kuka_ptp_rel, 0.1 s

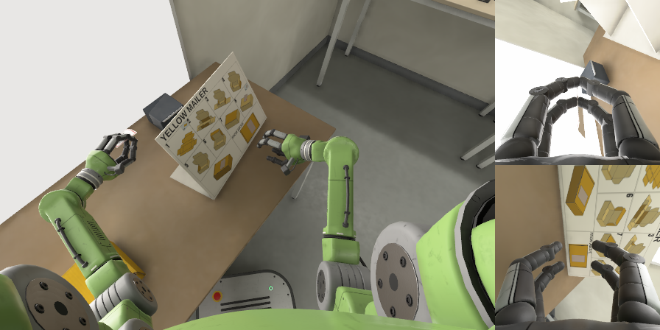R joints 16 -29 50 80 75 -91 -42, 529 -135 874, 54 59 -60, 34 50 80, 44, tips 18 -30 147, 18 30 146, -18 30 147, -18 -30 147. L joints 37 -21 48 64 99 -77 -42, 587 299 921, 87 -45 -19, -31 -22 -92, 0, tips 18 7 143, 18 -2 142, -18 -5 143, -18 5 143. Torso joints 704. Base. Camera 103 -9 1534, 49 -7 -87, -13 -99 0

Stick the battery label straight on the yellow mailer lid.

R: PTP_REL {A1 -0.10, A2 0.37, A3 -0.11, A4 -0.38, A5 -0.10, A6 0.10, A7 0.01}
R: GRIP(44.3)
L: PTP_REL {A1 -0.15, A2 0.36, A3 -0.16, A4 -0.33, A5 -0.12, A6 0.19, A7 -0.08}
SET_base({forward -27.3, left 4.0, turn_left 0.00})
